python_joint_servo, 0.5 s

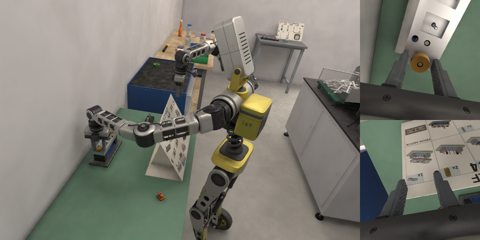R joints 120 15 -98 99 -61 85 -124, 365 4 302, 0 0 -100, -42 91 0, 44. L joints 71 51 -68 55 -103 88 -56, 532 451 99, 0 0 -100, -85 -53 0, 38. Torso joints 486. Base. Camera -248 1038 910, 41 -73 -55, -83 -54 9
right.servo_j([2.097, 0.254, -1.717, 1.731, -1.067, 1.491, -2.159])
right.gripper.move(0.044)
left.servo_j([1.236, 0.889, -1.193, 0.959, -1.805, 1.542, -0.975])
left.gripper.move(0.038)
torso.move(0.486)
base.move(0.000, 0.000, 0.000)

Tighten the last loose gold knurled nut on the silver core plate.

right.servo_j([2.097, 0.253, -1.717, 1.730, -1.067, 1.491, -2.160])
left.servo_j([1.233, 0.883, -1.182, 0.951, -1.813, 1.546, -0.721])
left.gripper.move(0.000)
